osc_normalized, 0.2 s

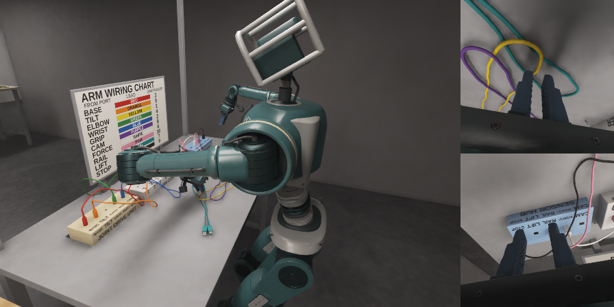R 446 -581 193, 34 0 -94, 0 100 0, 30. L 359 -100 30, -8 -49 -87, 99 -17 0, 13. Base. Camera -63 753 598, 30 -87 -39, -94 -33 3

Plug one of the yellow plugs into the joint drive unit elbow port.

[0.000, 0.000, 0.000, 0.000, 0.000, 0.000, 0.46, -0.006, -0.026, -0.067, 0.000, 0.000, 0.000, 0.76, 0.000, 0.000, 0.000]
